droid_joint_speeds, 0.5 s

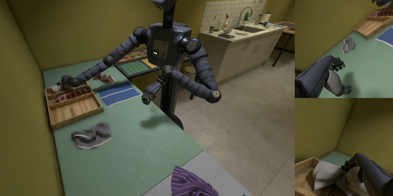R joints 50 27 -33 31 -32 -81 118, 618 -620 66, 14 -60 -79, -26 -79 56, 0, tips 15 39 125, 22 53 126, 4 50 126, -13 48 121, -28 90 109. L joints 28 45 -51 143 17 -87 54, 403 122 142, 13 -4 -99, -96 25 -14, 60, tips 15 -9 124, 21 -84 125, 4 -84 125, -13 -85 122, -28 -87 109. Torso joints 723. Base. Camera 996 567 732, -63 -48 -61, -62 78 2

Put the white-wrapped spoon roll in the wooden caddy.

[-0.02, -0.01, 0.11, 0.10, 0.14, 0.01, -0.05, 1.00, 0.000, 0.000, 0.000, 0.000, 0.000, 0.000, 0.000, 0.000, 0.000, 0.000, 0.000, 0.000, 0.000, 0.000, 0.000, 0.00, 0.00, 0.00, 0.00, 0.00, 0.00, 0.00, 0.38, 0.000, 0.000, 0.000, 0.000, 0.000, 0.000, 0.000, 0.000, 0.000, 0.000, 0.000, 0.000, 0.000, 0.000, 0.000, 0.000, 0.000, 0.000, 0.000]
